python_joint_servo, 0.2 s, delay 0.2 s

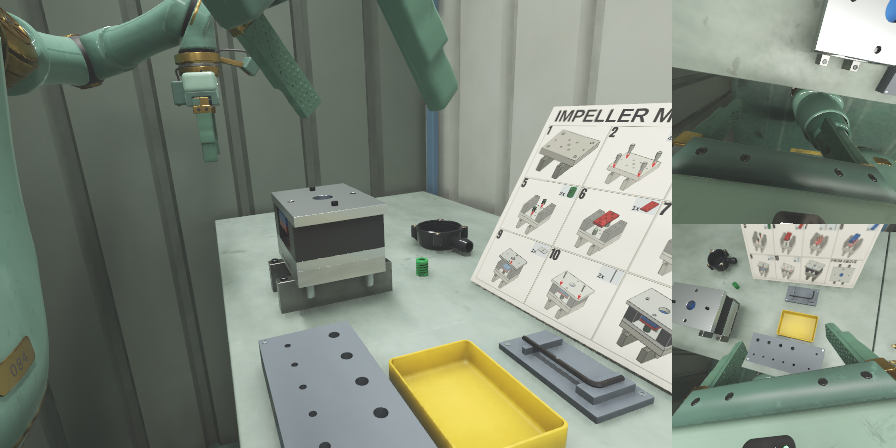R joints 122 43 -97 136 -131 82 -132, 439 -84 297, 54 29 -79, 47 -88 0, 110. L joints 41 93 -20 136 140 -119 86, 315 371 232, 0 0 -100, 0 -100 0, 110. Torso joints 305. Base. Camera 356 -351 287, 21 94 -27, 97 -24 -7
right.servo_j([2.134, 0.742, -1.696, 2.367, -2.280, 1.426, -2.301])
right.gripper.move(0.110)
left.servo_j([0.708, 1.620, -0.354, 2.371, 2.452, -2.076, 1.493])
left.gripper.move(0.110)
torso.move(0.305)
base.move(0.000, 0.000, 0.000)

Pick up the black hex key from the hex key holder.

right.servo_j([2.135, 0.746, -1.696, 2.369, -2.279, 1.425, -2.302])
left.servo_j([0.707, 1.615, -0.350, 2.373, 2.457, -2.085, 1.503])
base.move(0.043, 0.074, 0.036)
